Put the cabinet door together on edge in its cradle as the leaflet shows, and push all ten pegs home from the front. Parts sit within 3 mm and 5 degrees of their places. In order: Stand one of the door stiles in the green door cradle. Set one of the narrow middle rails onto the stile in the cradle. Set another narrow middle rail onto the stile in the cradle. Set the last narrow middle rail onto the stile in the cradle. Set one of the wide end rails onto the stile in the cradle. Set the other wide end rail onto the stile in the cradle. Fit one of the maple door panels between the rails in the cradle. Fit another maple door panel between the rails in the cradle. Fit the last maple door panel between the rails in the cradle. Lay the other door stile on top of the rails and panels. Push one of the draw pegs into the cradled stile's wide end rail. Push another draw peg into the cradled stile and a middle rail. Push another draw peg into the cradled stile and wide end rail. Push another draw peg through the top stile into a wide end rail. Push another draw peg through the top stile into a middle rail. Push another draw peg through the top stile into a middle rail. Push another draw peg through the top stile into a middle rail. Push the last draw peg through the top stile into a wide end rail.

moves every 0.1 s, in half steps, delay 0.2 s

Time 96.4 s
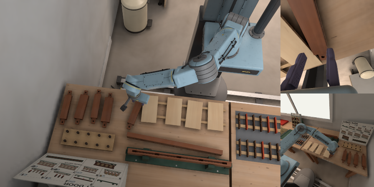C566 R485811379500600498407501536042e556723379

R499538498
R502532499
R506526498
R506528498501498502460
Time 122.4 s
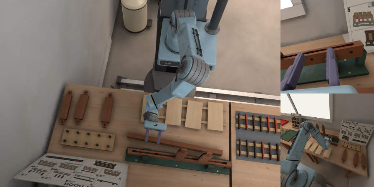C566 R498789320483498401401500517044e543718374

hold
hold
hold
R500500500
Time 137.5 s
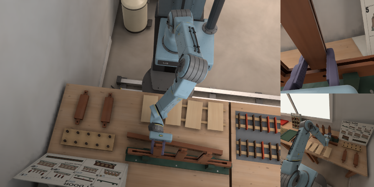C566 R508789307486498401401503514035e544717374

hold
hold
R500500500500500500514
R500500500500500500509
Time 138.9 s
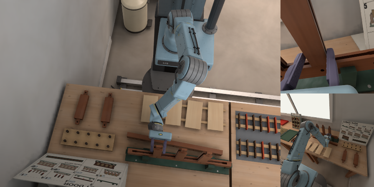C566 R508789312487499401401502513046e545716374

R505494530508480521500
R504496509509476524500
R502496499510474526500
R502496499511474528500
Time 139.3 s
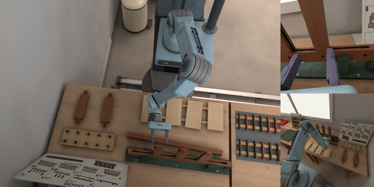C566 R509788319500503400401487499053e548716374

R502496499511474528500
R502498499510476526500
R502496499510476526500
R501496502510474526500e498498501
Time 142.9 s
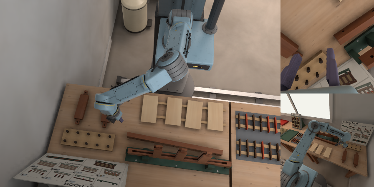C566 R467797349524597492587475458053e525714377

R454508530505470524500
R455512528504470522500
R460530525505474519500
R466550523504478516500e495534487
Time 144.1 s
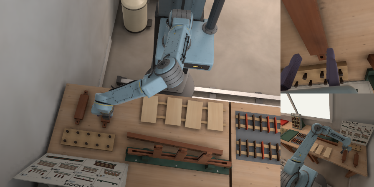C566 R452810359500600500599500489053e522722374

R501530497501502502500
R501538497
R500540500
R496532501
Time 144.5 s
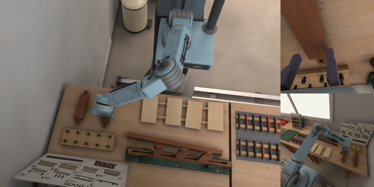C566 R453816358499600500599501488053e522726373

R496524500
hold
R498504501
hold
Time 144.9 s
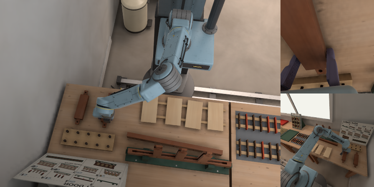C566 R452821358499600500599501488053e520729372

R501500502498500501460
R501500502498500501460e504502499
R500500500500500500460e503508497
R499500498502500499490
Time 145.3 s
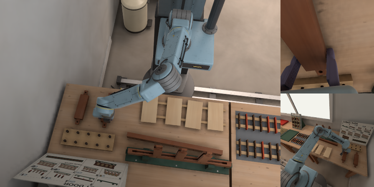C566 R452821358499600499599501488046e521729372

R500500500500500500490
R500500500500500500490
R500492500
R500478500
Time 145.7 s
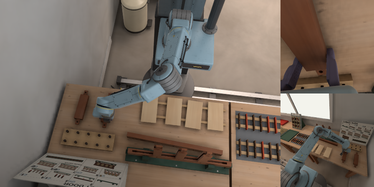C566 R452821358499600500599501488046e521730372

R500462500
R500452500
R500454500
R500466500
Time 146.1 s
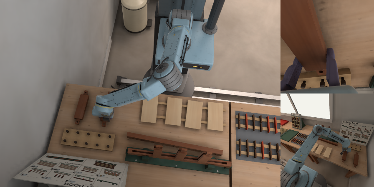C566 R452814358499600500599501488046e522724374

R500480500
R500492500
hold
hold
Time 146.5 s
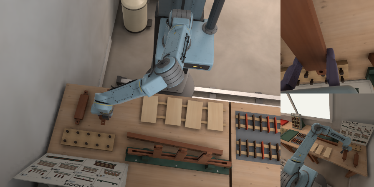C566 R452809358499600500599501488046e522721375

R506496493498506494500
R512492487496514489500
R517488483494520483500e487496505
R520484480492524478500e483494506
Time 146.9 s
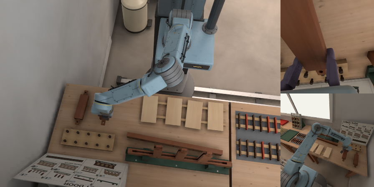C566 R453808357503600498599496484046e521720375

R522482479490528474500
R521482477490528474500
R523484476490528474500
R521484477492528473500
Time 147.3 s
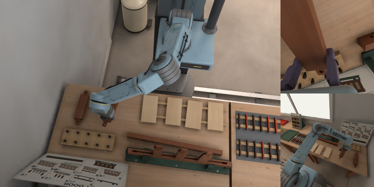C566 R458805352520597489591477466046e517719377

R521482477492528473500
R519484478493528475500
R521484477490528474500
R520484480492528473500e487500505
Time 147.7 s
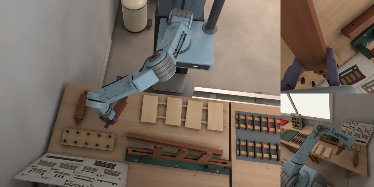C566 R463801347535591478576458449046e513717379

R518484480492528473500
R518484478492526473500
R518484478492526473500
R516484481494528472500
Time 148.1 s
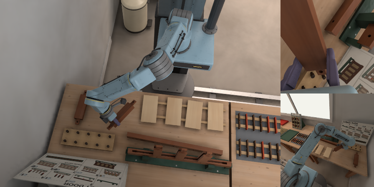C566 R467798343547581464554442439046e510716380

R516484481494528472500
R514482480494528472500
R515484482494526472500
R515486482494526472500
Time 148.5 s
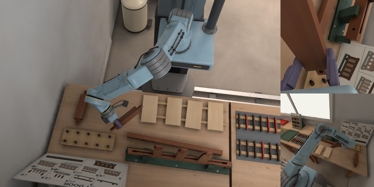C566 R470794339554568451527430433046e508715381

R513486482494526472500
R513486482494526472500e503504497
R511486483494526472500
R511486485493526471500
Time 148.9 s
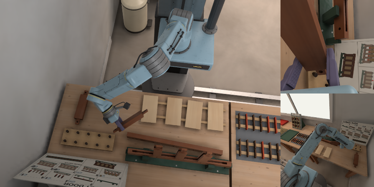C566 R473791335556554437498425434046e508715382

R510486486493526471500
R510486486496526472500
R511486483495526470500
R509488484495526470500
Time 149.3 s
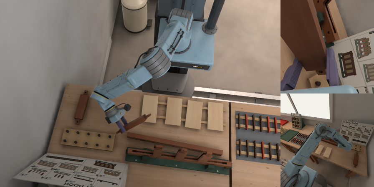C566 R476788331553540425469426440046e509715381

R508488486495526470500
R508488486496524472500
R508488486496524472500e518504491
R506488487495526470500
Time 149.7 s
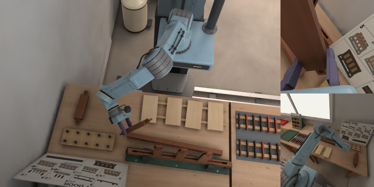C566 R478785328545526414443435450046e511715381

R506488487493526471500
R506488487493526471500
R506488487496526472500
R508488486495526470500
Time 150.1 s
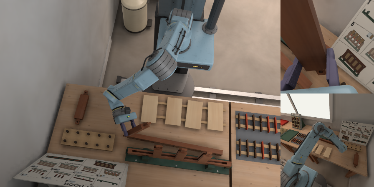C566 R479783326532514406422448465046e515715379

R507488489495526470500
R505490490495526470500
R506490487494526472500
R504490488496524472500
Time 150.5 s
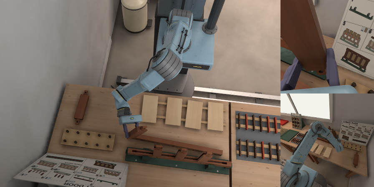C566 R480780323515506401407468484046e521713379

R505490490495524470500
R504490488496526472500
R501498470495524474500
R499506451496520478500
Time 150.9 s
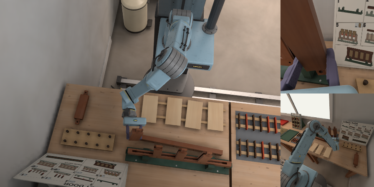C566 R481778320497501400401489502046e525710379

R496512448500512487500
R497510458500504496500
R498506477
hold
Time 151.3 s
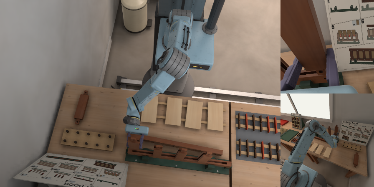C566 R481780310488500401401500512046e527711378

hold
R498504501497500499500
R498510501495498498500e496522491
R498514501495498498500
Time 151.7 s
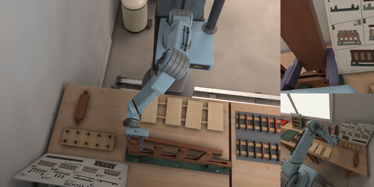C566 R480780309488500401401500512046e526712378

R500512500
R500508500498500501500
R500508500
R500506500
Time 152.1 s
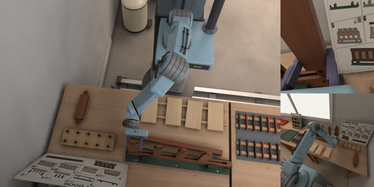C566 R480783310489497401401501511046e526716376

hold
R500500500
hold
R500502500
R500510500
R500520500
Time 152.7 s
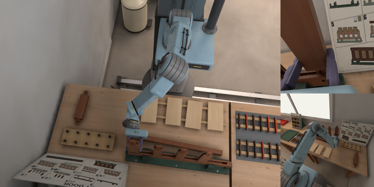C566 R480784309489497401401501511046e526717376

R500524500
R502524499
R502520499
R502514499
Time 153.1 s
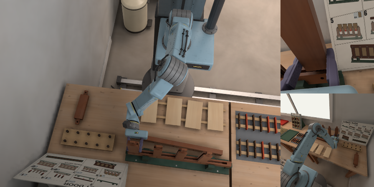C566 R480788309489497401401501511046e525721374

hold
R500504500
hold
hold
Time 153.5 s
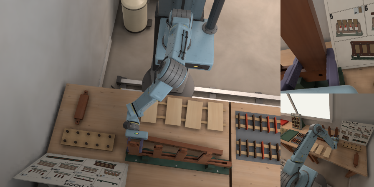C566 R480790309489497401401501511046e525722374

R500504500500500500514
R500504500500500500509
hold
hold
hold
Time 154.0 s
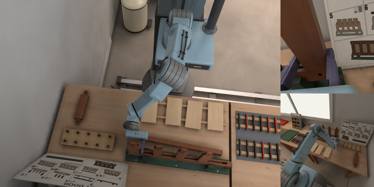C566 R480790309489497401401501511055e525722374

hold
R498498501
R497496503
R498496524
R500496547502500499503
R493498560510500498503e501480508
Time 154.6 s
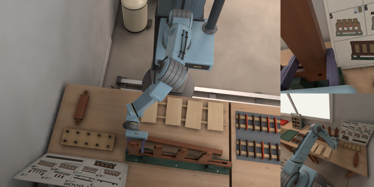C566 R480790310489497401401501511055e525722374

R480502561520500497497e494472513
R464506547528500496500
R453510528534502494500
R448512521537502495500
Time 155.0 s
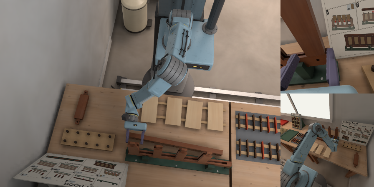C566 R477790322489508401401501511054e523716377

R449510523538500494500
R447510530538500494500
R446508533538502494500
R446510537538502494500
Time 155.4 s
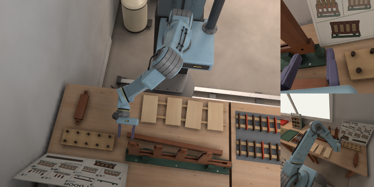C566 R466792327490534407401502512052e518709381

R445508542537500495500
R443510547537500495500e477492513
R442510550537502495500e478498510
R440508557538502494500e474500510
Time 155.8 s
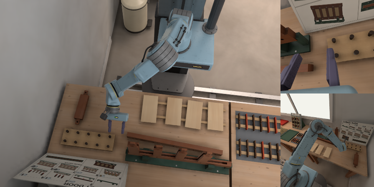C566 R454795336491559420401502512052e513706385

R440508561537502495500
R439508565537502495500
R437510571537500495500
R434508576538500494500
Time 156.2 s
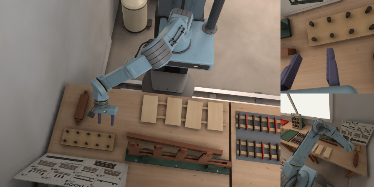C566 R441797348493579439401502514052e506706387

R435508578538500494500
R434508580538500494500
R435508582537502495500
R436508580537502495500
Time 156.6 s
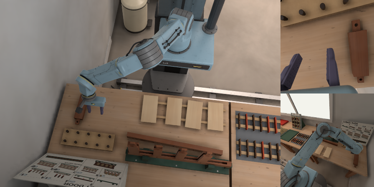C566 R426799364496593464401501514052e497712389

R437510577537500495500
R443530570533500496500
R456546555525500497500
R475548531515500499500e473556497
